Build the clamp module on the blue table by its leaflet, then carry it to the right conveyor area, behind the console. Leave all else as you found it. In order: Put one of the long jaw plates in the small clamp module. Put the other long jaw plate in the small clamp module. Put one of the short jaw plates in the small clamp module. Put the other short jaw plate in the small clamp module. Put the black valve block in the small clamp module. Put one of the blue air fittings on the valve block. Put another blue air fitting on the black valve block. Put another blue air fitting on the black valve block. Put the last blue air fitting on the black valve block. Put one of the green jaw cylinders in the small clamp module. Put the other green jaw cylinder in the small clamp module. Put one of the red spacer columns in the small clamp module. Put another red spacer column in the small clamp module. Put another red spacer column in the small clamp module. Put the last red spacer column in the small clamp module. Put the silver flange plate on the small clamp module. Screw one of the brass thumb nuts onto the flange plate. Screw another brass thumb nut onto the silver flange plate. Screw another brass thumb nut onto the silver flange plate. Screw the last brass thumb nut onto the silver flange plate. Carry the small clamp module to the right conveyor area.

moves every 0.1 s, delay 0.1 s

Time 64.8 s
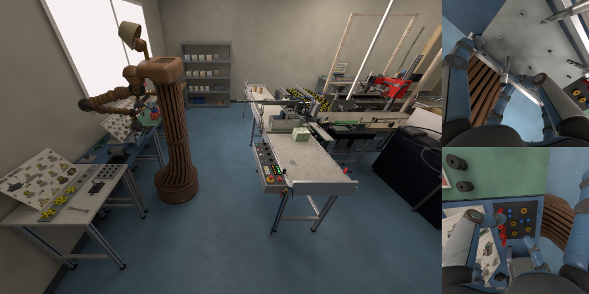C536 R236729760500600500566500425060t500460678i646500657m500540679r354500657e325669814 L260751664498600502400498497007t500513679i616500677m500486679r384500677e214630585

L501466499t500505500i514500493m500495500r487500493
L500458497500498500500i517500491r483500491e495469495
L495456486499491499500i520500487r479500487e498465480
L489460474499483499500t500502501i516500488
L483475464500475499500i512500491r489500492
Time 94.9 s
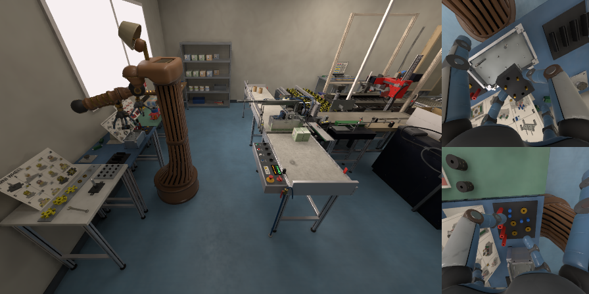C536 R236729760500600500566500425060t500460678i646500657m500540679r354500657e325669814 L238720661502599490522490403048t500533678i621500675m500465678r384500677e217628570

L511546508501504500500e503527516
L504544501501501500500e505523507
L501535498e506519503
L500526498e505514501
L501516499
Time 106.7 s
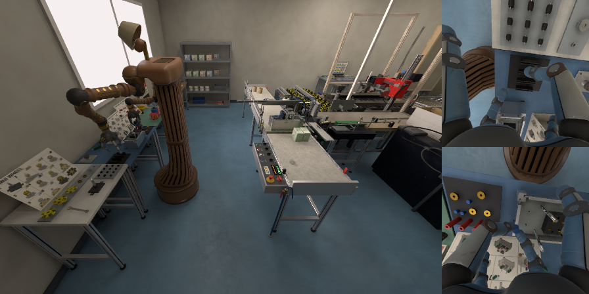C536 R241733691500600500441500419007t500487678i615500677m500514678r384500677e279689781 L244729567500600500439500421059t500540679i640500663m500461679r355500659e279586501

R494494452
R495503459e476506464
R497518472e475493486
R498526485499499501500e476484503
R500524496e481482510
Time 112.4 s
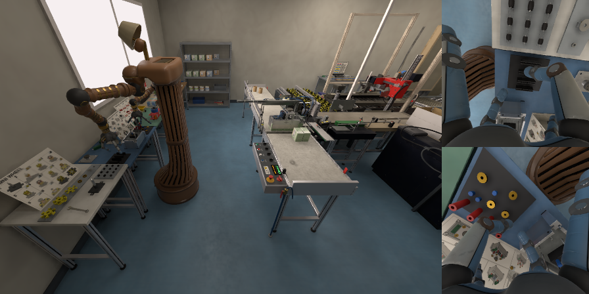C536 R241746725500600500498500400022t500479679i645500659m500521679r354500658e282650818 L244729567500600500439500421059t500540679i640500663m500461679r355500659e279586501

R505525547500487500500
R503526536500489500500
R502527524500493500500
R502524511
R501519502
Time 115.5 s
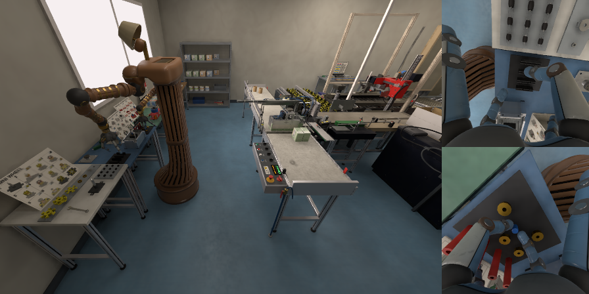C536 R242771742500600500515500401015t500483679i645500659m500518679r354500658e289650820 L244729567500600500439500421059t500540679i640500663m500461679r355500659e279586501

Rt500505500m500494500
Rt500506500m500497500
Rt500510494i499500500m500485491r503500502
Rt500519486i496500503m500471479r507500506
Rt500526480i493500506m500460468r508500506
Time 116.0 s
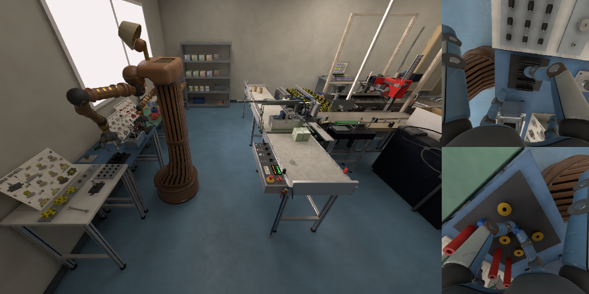C536 R242771742500600500515500401009t500486679i640500663m500514679r357500660e289650821 L244729567500600500439500421059t500540679i640500663m500461679r355500659e279586501

Ri494500505m500463470r508500506
Ri495500504m500463471r508500506
Ri495500504r508500505
Rr508500505
R501495500i497500502r508500505
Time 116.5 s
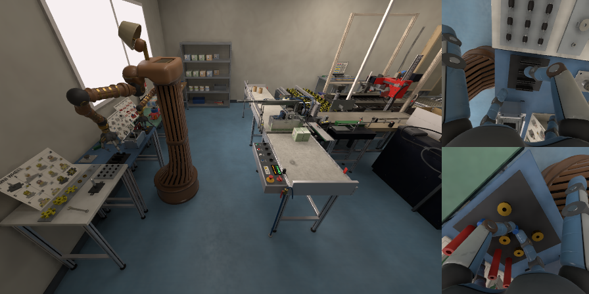C536 R242771742500600500515500401007t500487678i631500670m500514678r370500669e289650820 L244729567500600500439500421059t500540679i640500663m500461679r355500659e279586501

R501486500i499500501r508500505
R501476500r508500504
R501467498r509500504
R501463487500504500500
R501464470500509500500
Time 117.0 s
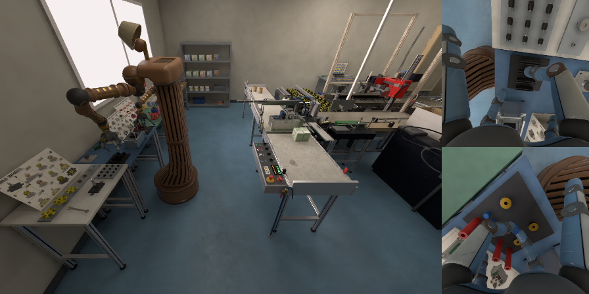C536 R242757740500600499513500401007t500487678i629500671m500514678r382500675e289644823 L244729567500600500439500421059t500540679i640500663m500461679r355500659e279586501

R502467457500512499500r502500502
R503471450500513499500e478529478
R503474447500514500500e476535471
R502475446500514500500e473536466
R503476445500515500500
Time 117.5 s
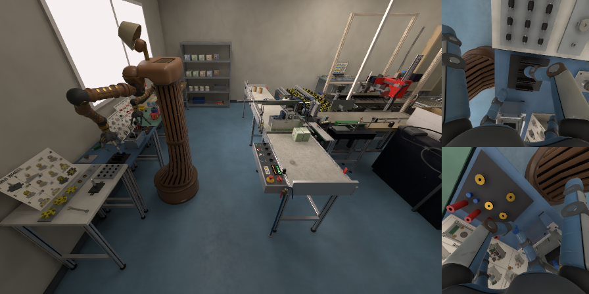C536 R243741713500600499488499401007t500487678i629500671m500514678r384500677e278659811 L244729567500600500439500421059t500540679i640500663m500461679r355500659e279586501

R503478445500515500500
R503478445500515500500
R503477445500515500500
R503479445500515500500
R503482444500515500500
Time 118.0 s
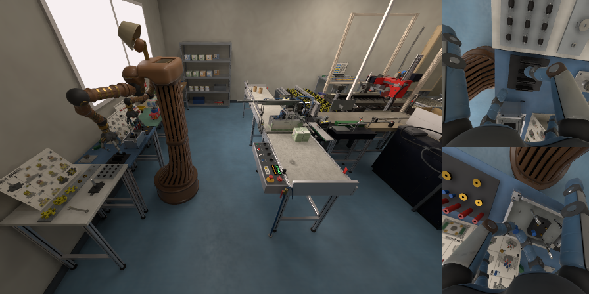C536 R243728683500600500459500409007t500487678i629500671m500514678r384500677e262678783 L244729567500600500439500421059t500540679i640500663m500461679r355500659e279586501

R504491446500515501500e474518443
R504505450500514501500e465498454
R503520463499510501500e465484473
R502532483e477482493
R501533497499501500500e493491504
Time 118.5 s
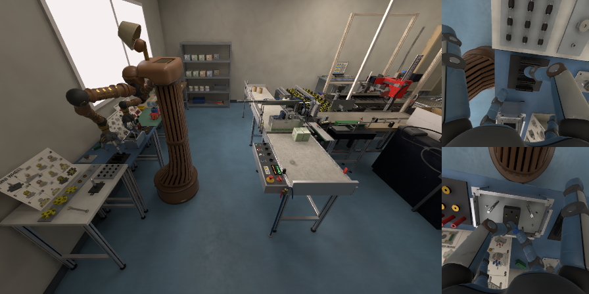C536 R244734660499600501441500419007t500487678i629500671m500514678r384500677e247677763 L244729567500600500439500421059t500540679i640500663m500461679r355500659e279586501

R501527502
R502517502
R502507501
R500501500
hold
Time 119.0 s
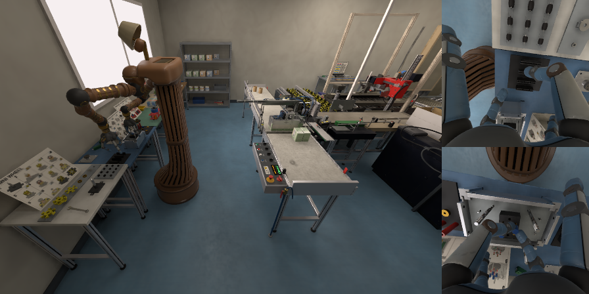C536 R244742660500600500441500419007t500487678i629500671m500514678r384500677e248678764 L244729567500600500439500421059t500540679i640500663m500461679r355500659e279586501

hold
hold
hold
R502499502
hold
hold
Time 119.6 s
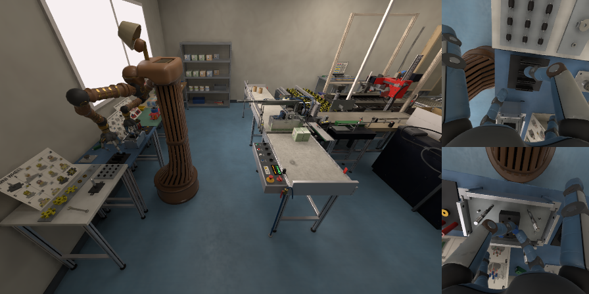C536 R244742660500600500441500419007t500487678i629500671m500514678r384500677e248677764 L244729567500600500439500421059t500540679i640500663m500461679r355500659e279586501

hold
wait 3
R501501502
R501503501
R501505501501500500500
R502505501
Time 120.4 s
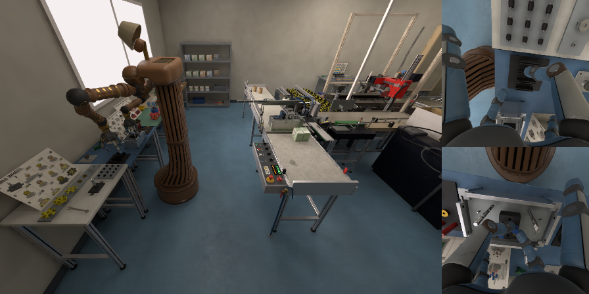C536 R244743661500600501441500419007t500487678i629500671m500514678r384500677e248678764 L244729567500600500439500421059t500540679i640500663m500461679r355500659e279586501

R501505501
R501505501
R501505501
R501505501
R501504501
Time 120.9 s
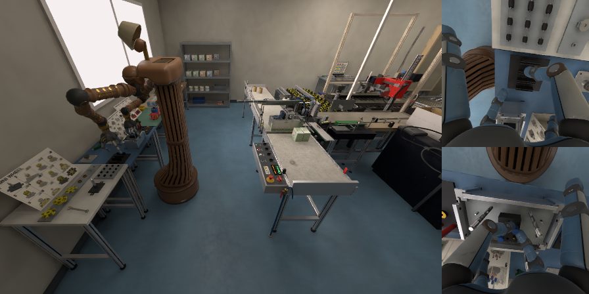C536 R245746661500600501441501419007t500487678i629500671m500514678r384500677e249678764 L244729567500600500439500421059t500540679i640500663m500461679r355500659e279586501

hold
hold
R501501501t500514492m500480488
R501499501t500501500m500499500
Rt500499500m500501500
R501497501t500499499m500501499
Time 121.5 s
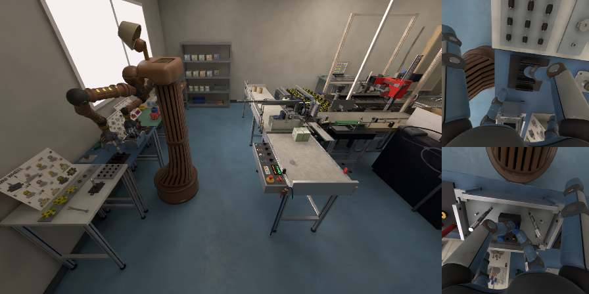C536 R245746661500600501441501419011t500485679i629500671m500516679r384500677e249678764 L244729567500600500439500421059t500540679i640500663m500461679r355500659e279586501

R501488501t500498499m500501499
R501477502t500498499m500502499
R501465503t500496500i507500495m500504500r488500493e487487500
R499459507500497500500t500496501i509500494r483500491e474470505
R497470526499488500500i508500494m500503501r483500490e480460527
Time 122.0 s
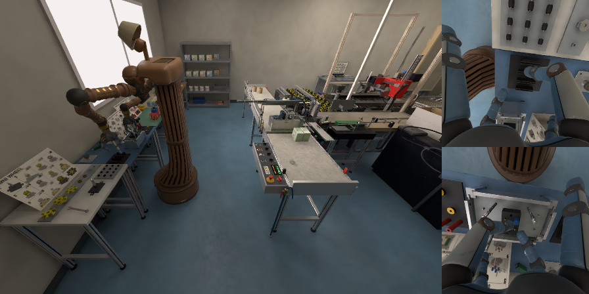C536 R244731662499600500443500418019t500481678i635500667m500519678r375500672e242671765 L244729567500600500439500421059t500540679i640500663m500461679r355500659e279586501

R494486548499479501500i506500495r484500489e498460551
R493500560498475501500i505500496r487500490e513461562
R493509561498474501500i505500496r490500492e520460562
R492514560499475502500i505500496r494500495e523460556
R492517558499475502500i505500495e528463550
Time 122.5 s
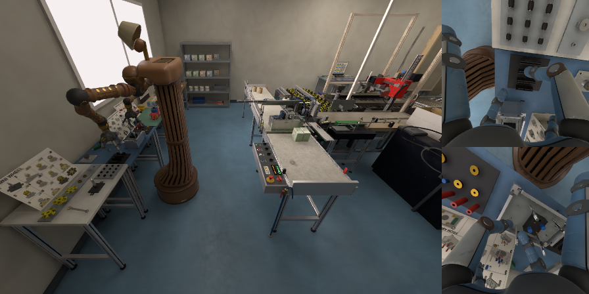C536 R240732692496600497485496401021t500479679i641500662m500521679r356500659e249649797 L244729567500600500439500421059t500540679i640500663m500461679r355500659e279586501

R493517554499476502500i505500495e533470544
R493515551500478502500r499500499e530471537
R493516553500478503500i503500497e525464532
R492517556499476503500e523458529
R492518558499475503500i503500497
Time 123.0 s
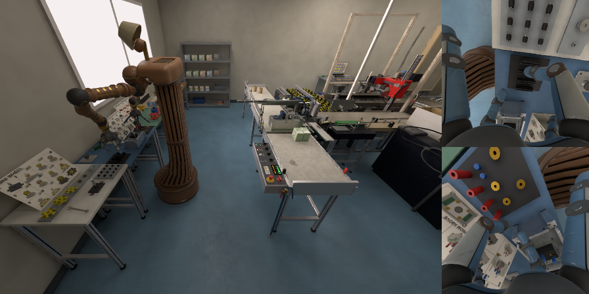C536 R235742722494600493532495405022t500479679i640500663m500521679r354500658e265629818 L244729567500600500439500421059t500540679i640500663m500461679r355500659e279586501

R492518558500475503500i503500497
R493519556500476504500i503500497
R493521555500477504500
R494524546500480503500e509487506
R495526534500485503500e519512507
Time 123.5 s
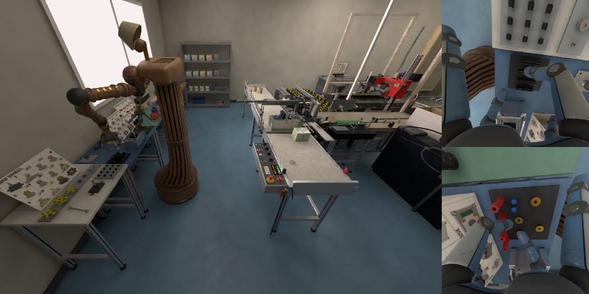C536 R231754751492599489570498429022t500479679i637500665m500521679r354500657e273613825 L244729567500600500439500421059t500540679i640500663m500461679r355500659e279586501

R498526520501492502500i506500495e522528506
R501522507501497501500e519534502
R501514500e512525500
R501505499i505500496e504511499
Ri505500496e500504499
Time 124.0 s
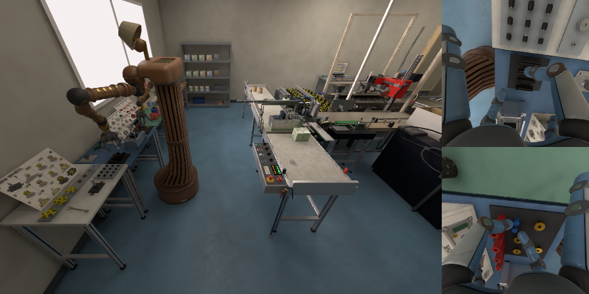C536 R230764757491599489576500435022t500479679i640500663m500521679r354500657e282625827 L244729567500600500439500421059t500540679i640500663m500461679r355500659e279586501

Ri505500496
Ri504500496
hold
hold
R501499499
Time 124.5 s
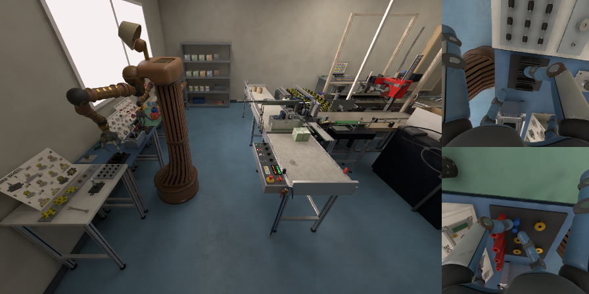C536 R230764757491599490576500435022t500479679i645500658m500521679r354500657e282625827 L244729567500600500439500421059t500540679i640500663m500461679r355500659e279586501

hold
hold
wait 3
R501508500e507515499
R501515501e516527499
R502516501e518529498
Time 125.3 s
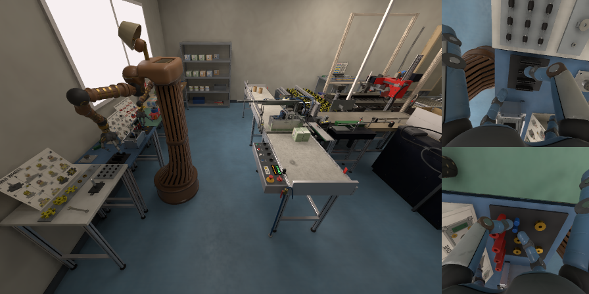C536 R230766756491599489576500435022t500479679i646500657m500521679r354500657e286631827 L244729567500600500439500421059t500540679i640500663m500461679r355500659e279586501

R501513501e517526497
R501508500e511517498
hold
hold
hold
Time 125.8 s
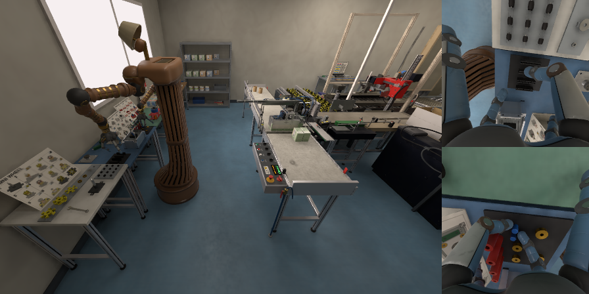C536 R230771757491599489576500435022t500479679i646500657m500521679r354500657e291638826 L244729567500600500439500421059t500540679i640500663m500461679r355500659e279586501

Rt500503500m500497500
Rt500505500m500495500
Rt500505500m500495500
Rt500505500m500494500
Rt500506500m500494500
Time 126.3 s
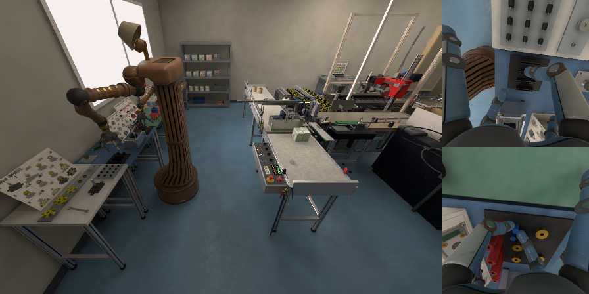C536 R230771757491599490576500435012t500484679i646500657m500516680r354500657e291638826 L244729567500600500439500421059t500540679i640500663m500461679r355500659e279586501

Rt500506496i499500501m500492495r501500501
Rt500515489i494500505m500477484r506500505
Rt500524482i492500506m500465472r507500506
Rt500526482i492500506m500463471r508500506
Ri492500506r508500506
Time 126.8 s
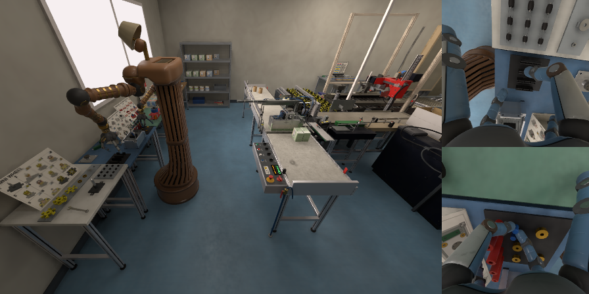C536 R230771757491599490576500435008t500486678i638500663m500514678r361500663e291638826 L244729567500600500439500421059t500540679i640500663m500461679r355500659e279586501

Ri492500505r508500506
Ri492500505r508500505
R501498500i492500505r508500505
R501491500i493500504r508500505
R501482499i493500504r508500505
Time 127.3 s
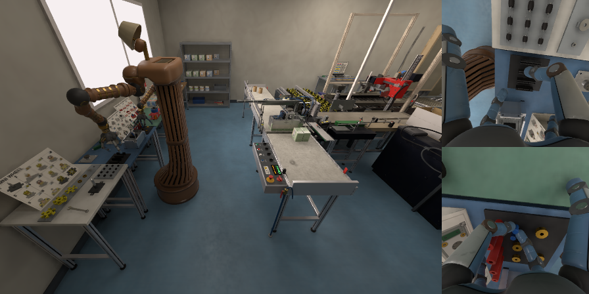C536 R230770756491599490576500435008t500486678i627500671m500514678r373500671e291637827 L244729567500600500439500421059t500540679i640500663m500461679r355500659e279586501

R502474495500501500500i493500504r509500505
R503469487
R506470472499502499500i494500503r505500502
R508473457500504500500i495500503r503500501
R509477449500505500500r503500501
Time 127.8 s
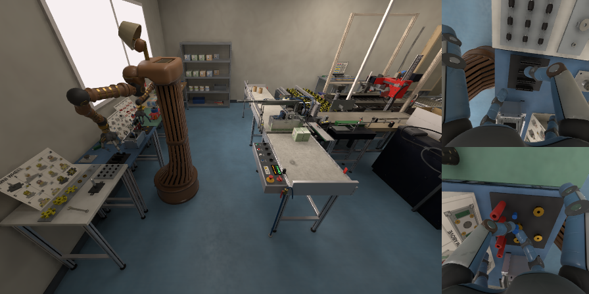C536 R232754745490599490573500432008t500486678i618500676m500514678r383500676e290633827 L244729567500600500439500421059t500540679i640500663m500461679r355500659e279586501

R509479446500504500500e481525485
R509480446500504500500e478528481
R509480446500505500500e474529478
R510481446500504500500e470529474
R510481446500504500500e468529470
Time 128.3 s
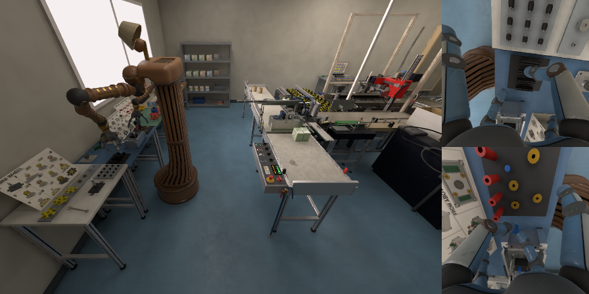C536 R237743715489599491567500425008t500486678i616500677m500514678r384500677e277648817 L244729567500600500439500421059t500540679i640500663m500461679r355500659e279586501

R510480446500504500500e467530465
R510480447500504500500
R510480447500505500500
R510481447500505500500
R510486447500504500500
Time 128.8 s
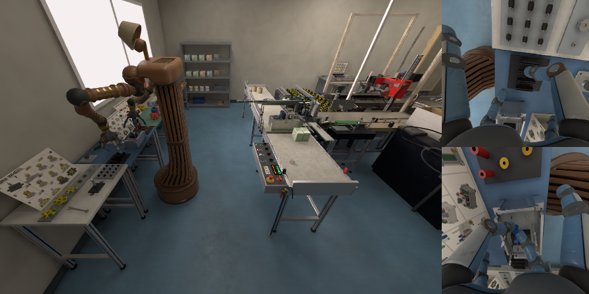C536 R241732684489599492559500419008t500486678i616500677m500514678r384500677e259665793 L244729567500600500439500421059t500540679i640500663m500461679r355500659e279586501

R509494450499504501500
R507511466
R505526484500501500500
R503527496e507511496
R501521501499500501500
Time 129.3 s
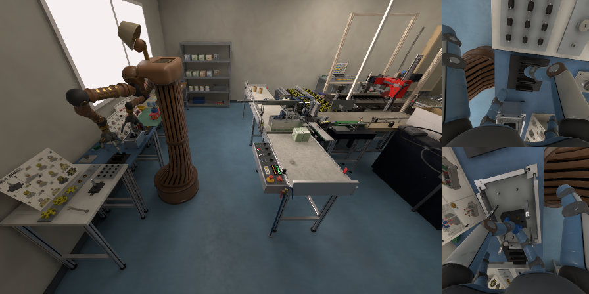C536 R244739668489599493556501417008t500486678i616500677m500514678r384500677e254675777 L244729567500600500439500421059t500540679i640500663m500461679r355500659e279586501

R501511502
hold
hold
R501500500
hold
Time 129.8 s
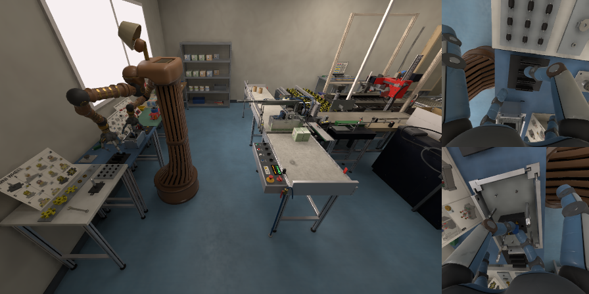C536 R244742668488599492556500417008t500486678i616500677m500514678r384500677e255676777 L244729567500600500439500421059t500540679i640500663m500461679r355500659e279586501

hold
R501499502
R501500502
hold
hold
